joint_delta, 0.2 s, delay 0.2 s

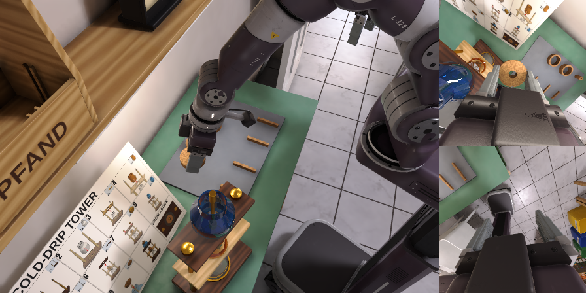R joints 11 7 27 122 0 25 -11, 336 -241 334, 0 0 -100, 0 -100 0, 94. L joints 39 18 25 103 1 20 2, 381 448 336, 18 14 -97, 66 -75 1, 56. Torso joints 965. Base. Camera 35 754 959, 41 -46 -79, -74 -67 1

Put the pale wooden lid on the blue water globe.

L589397450537505610473494 B500500500
